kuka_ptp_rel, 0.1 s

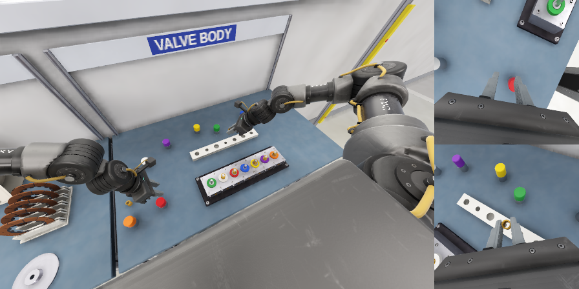R joints 88 62 -114 113 -28 -13 -92, 539 -303 108, 46 41 -79, 67 -74 1, 18. L joints 96 24 -120 127 -46 -17 -77, 397 93 94, 5 -32 -95, -99 -16 0, 33. Torso joints 824. Base. Camera 117 -31 651, 54 -26 -80, -43 -90 0

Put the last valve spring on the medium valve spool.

R: PTP_REL {A1 1.15, A2 1.76, A3 -1.39, A4 2.65, A5 -0.07, A6 1.07, A7 -3.40}
R: GRIP(0.0)
L: PTP_REL {A1 0.09, A2 3.45, A3 -1.06, A4 -0.20, A5 0.23, A6 0.73, A7 -2.93}
